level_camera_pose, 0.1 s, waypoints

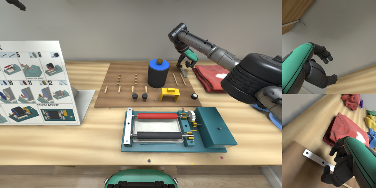R 269 340 503, 0 100 1, 100 0 1, 16, tips 17 25 107, 17 69 108, 7 44 74, -10 40 66, -21 39 60. L -335 22 374, -9 87 48, 15 49 -86, 38, tips 15 -20 125, 24 -73 125, 6 -73 125, -10 -40 66, -21 -39 59. Base. Head 0 34. Camera 375, 0 76 65, 100 0 0
R567585376500600501600500501016t500500500i500500500m500500500r500500500l500500500 L416506343491587548515549414038t500500500i500500500m500500500r500500500l500500500 B500500500 E500500

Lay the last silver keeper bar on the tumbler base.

R567590376500600501600500502016 L416506344491587548515549414039
